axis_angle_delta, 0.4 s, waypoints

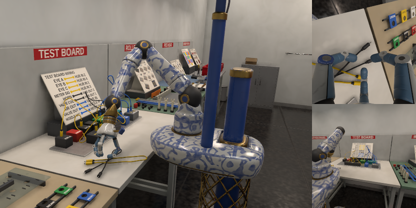R 361 303 65, -9 52 -85, 78 57 27, 35, tips 0 -26 133, 22 12 133, -22 13 133. Base. Camera -198 1274 597, 31 -92 -25, -94 -33 5

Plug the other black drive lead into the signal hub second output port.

position: -0.4 1.2 -1.7; gripper: 2.5; thumb: 0.0 0.6 0.0; index: -0.4 -0.2 0.0; middle: 0.4 -0.3 0.0
